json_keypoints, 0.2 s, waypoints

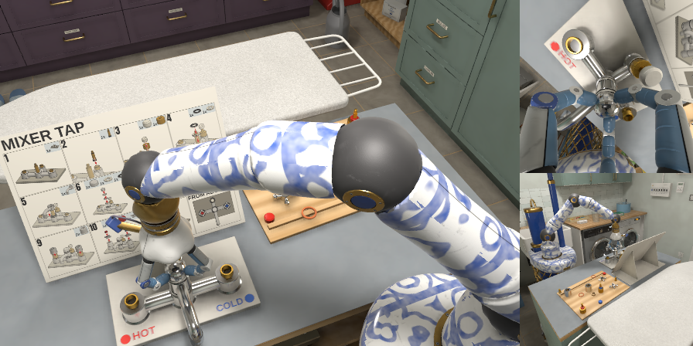R 366 429 105, 0 0 -100, 43 -90 0, 31, tips 0 -23 132, 22 8 132, -18 15 132. Base. Camera -121 432 853, 64 -22 -73, -35 -94 -3
{"arm": {"points": [366.1, 429.1, 224.7, 355.2, 452.1, 104.7, 376.9, 406.0, 104.7], "thumb": [0.0, -23.3, 131.8], "index": [22.2, 7.6, 132.3], "middle": [-17.8, 15.4, 132.2]}, "base": [0.0, 0.0, 0.000]}

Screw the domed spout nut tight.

{"arm": {"points": [366.6, 428.9, 224.8, 353.6, 455.9, 104.7, 379.3, 401.4, 104.8], "thumb": [0.0, -29.1, 131.9], "index": [27.5, 10.2, 132.5], "middle": [-22.0, 17.8, 132.6]}, "base": [0.3, -0.3, 0.000]}
